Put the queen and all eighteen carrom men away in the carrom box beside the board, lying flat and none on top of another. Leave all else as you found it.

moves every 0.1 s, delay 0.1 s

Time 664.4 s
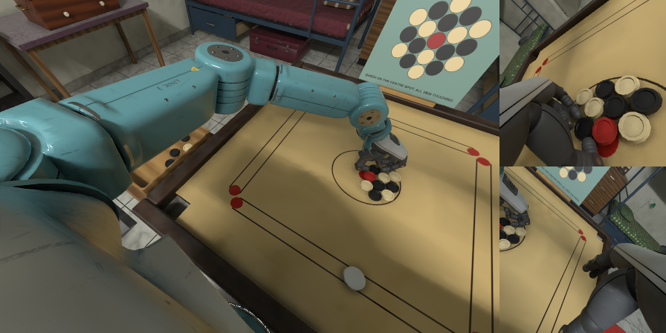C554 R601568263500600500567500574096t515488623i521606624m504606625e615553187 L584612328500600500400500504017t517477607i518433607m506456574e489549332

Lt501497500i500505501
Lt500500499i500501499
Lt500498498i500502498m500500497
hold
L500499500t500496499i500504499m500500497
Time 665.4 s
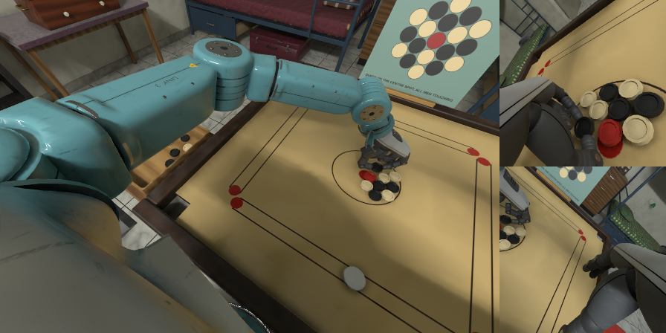C554 R601568263500600500567500574096t515488623i521606624m504606625e615553187 L583608328500600500400500504014t517474607i517434608m506456568e489547333

L497483500
L492478502
L483477504
L471478505
L459483506e460487517
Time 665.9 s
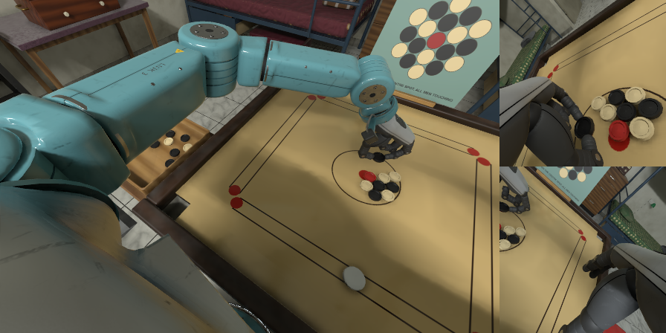C554 R601568263500600500567500574096t515488623i521606624m504606625e615553187 L576598329500600500400500504014t517474607i517434608m506456565e481541337

L451488509500499500500
L447493509499498501500
L446496509499497501500
L446498509500495501500e447495505
L446499509500493500500
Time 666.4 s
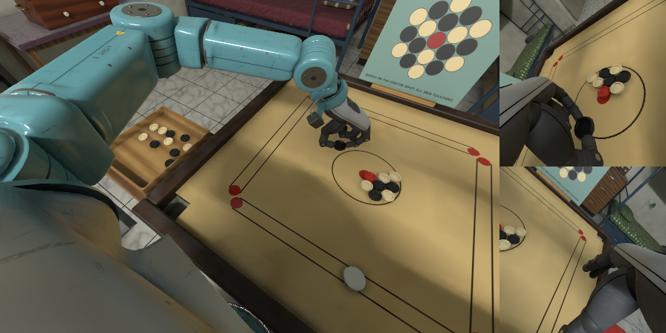C554 R601568263500600500567500574096t515488623i521606624m504606625e615553187 L549593334500600501400500499014t517474607i517434608m506456565e454537343

L446500510499492500500
L445500511499491501500
L445501510499491501500
L446501509500490501500
L446501509500489501500
